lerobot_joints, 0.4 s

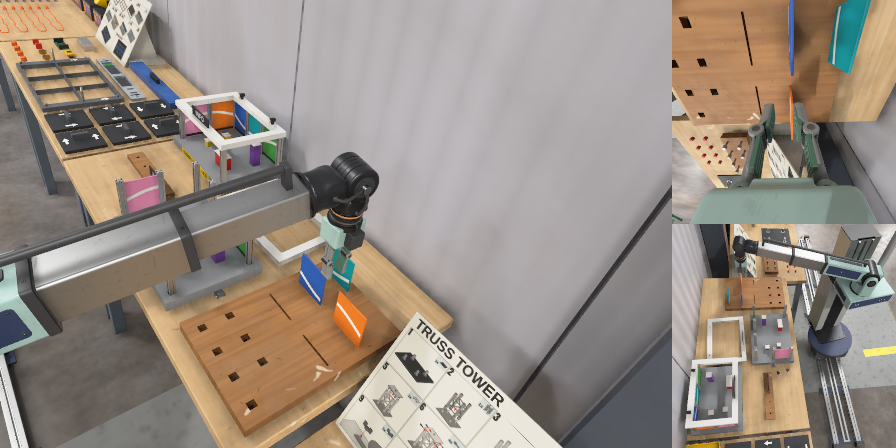R joints 109 100 180 180 0 -100 -97, -207 -765 157, 0 0 -100, -20 -98 0, 24. Torso joints 604. Base. Camera -575 -186 805, 44 -66 -61, -75 -64 15
{"j1.pos": 108.6, "j2.pos": 99.6, "j3.pos": 180.1, "j4.pos": 179.5, "j5.pos": 0.1, "j6.pos": -99.9, "j7.pos": -97.1, "grip.pos": 25, "t1.pos": 603.6, "forward.pos": 0.0, "left.pos": 0.0, "turn_left.pos": 0.0}

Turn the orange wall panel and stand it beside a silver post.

{"j1.pos": 112.7, "j2.pos": 97.5, "j3.pos": 189.2, "j4.pos": 188.6, "j5.pos": -0.2, "j6.pos": -97.7, "j7.pos": -101.2, "grip.pos": 25, "t1.pos": 603.6, "forward.pos": 0.0, "left.pos": 0.0, "turn_left.pos": 0.0}
